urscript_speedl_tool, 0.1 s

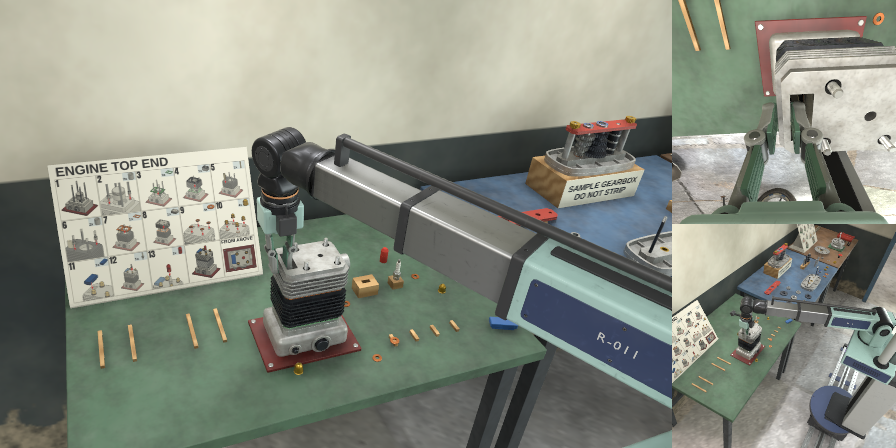R -54 645 867, 3 100 1, 93 -3 37, 14. Base. Camera 850, 4 54 84, 100 -8 0

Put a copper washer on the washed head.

speedl(in_tool([-0.107, 0.181, -0.161, 0.00, 0.00, 0.00]), a=5)
rq_move(219)
set_base([0.000, 0.000, 0.00])
